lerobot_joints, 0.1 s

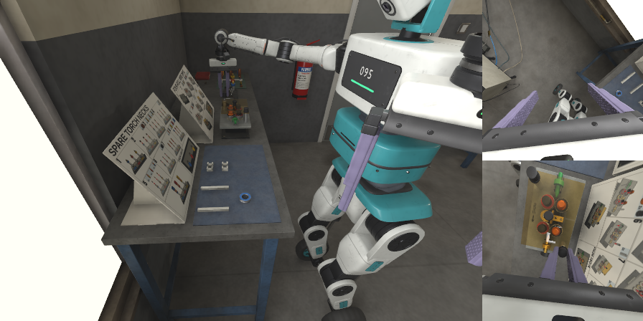R joints 77 66 -61 57 -104 101 -102, 473 -598 160, -1 0 -100, 100 1 -1, 22. L joints 155 79 -121 118 -64 114 -89, 306 378 323, 0 0 -100, 76 -65 0, 128. Torso joints 388. Base. Camera 532 523 542, -11 -80 -59, -99 13 1
{"right_j1.pos": 77.0, "right_j2.pos": 66.3, "right_j3.pos": -61.5, "right_j4.pos": 57.2, "right_j5.pos": -103.8, "right_j6.pos": 101.3, "right_j7.pos": -102.2, "right_grip.pos": 17, "left_j1.pos": 155.3, "left_j2.pos": 79.2, "left_j3.pos": -121.0, "left_j4.pos": 118.1, "left_j5.pos": -63.7, "left_j6.pos": 113.8, "left_j7.pos": -89.4, "left_grip.pos": 100, "t1.pos": 388.1, "forward.pos": 0.0, "left.pos": 0.0, "turn_left.pos": 0.0}

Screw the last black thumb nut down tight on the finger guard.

{"right_j1.pos": 76.6, "right_j2.pos": 66.5, "right_j3.pos": -61.5, "right_j4.pos": 57.5, "right_j5.pos": -103.6, "right_j6.pos": 100.9, "right_j7.pos": -101.9, "right_grip.pos": 11, "left_j1.pos": 155.3, "left_j2.pos": 79.3, "left_j3.pos": -121.0, "left_j4.pos": 118.1, "left_j5.pos": -63.7, "left_j6.pos": 113.8, "left_j7.pos": -89.4, "left_grip.pos": 100, "t1.pos": 388.1, "forward.pos": 0.0, "left.pos": 0.0, "turn_left.pos": 0.0}
